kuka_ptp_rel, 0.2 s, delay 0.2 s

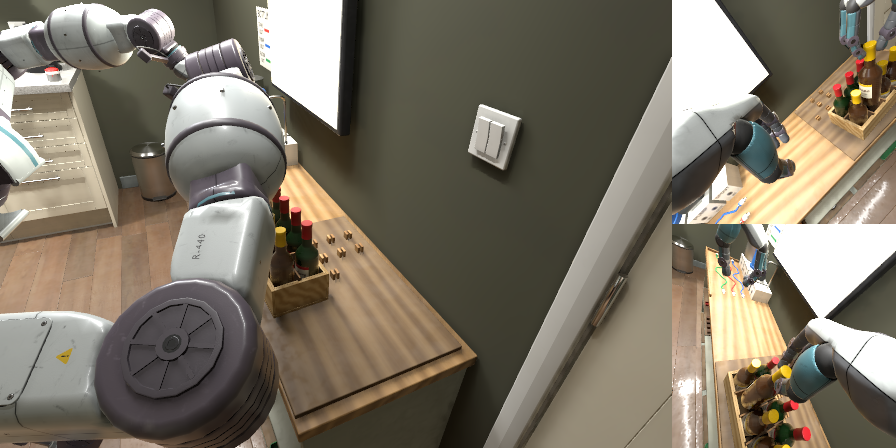R joints 130 14 -70 107 -101 73 -151, 607 247 1061, 4 5 -100, 42 91 6, 13, tips 22 40 153, 30 78 155, 6 69 155. L joints 95 116 -40 127 102 -62 19, 492 520 1066, 1 0 -100, -100 2 -1, 32, tips 21 -31 153, 30 -84 155, 6 -84 154. Torso joints 282. Base. Camera 636 -504 1397, 16 83 -54, 99 -17 4

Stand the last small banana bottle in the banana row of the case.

R: PTP_REL {A1 -1.29, A2 0.30, A3 -0.98, A4 0.76, A5 -1.54, A6 -0.86, A7 0.30}
R: GRIP(0.1)
L: GRIP(32.6)
